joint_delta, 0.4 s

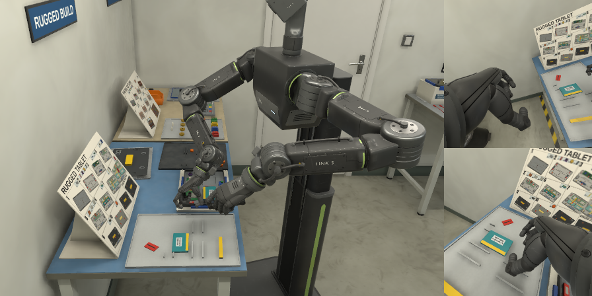R joints 61 13 -111 98 11 -64 135, 432 93 103, 3 46 -89, 98 -18 -6, 26, tips 14 13 91, 13 66 92, 6 37 63, -8 34 55, -18 33 50. L joints 97 104 -108 124 85 -41 25, 402 377 307, 0 -31 -95, -100 1 0, 30, tips 13 -10 91, 13 -69 91, 6 -36 62, -8 -34 56, -18 -32 50. Torso joints 872. Base. Camera 661 1101 875, -29 -84 -46, -95 31 3

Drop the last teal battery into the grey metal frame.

R489479511489445462558501i500500500m500500500r500500500l500500499 L500500500500500500501501t500499500i500500500m500500500r500500500l500500500 B500500500
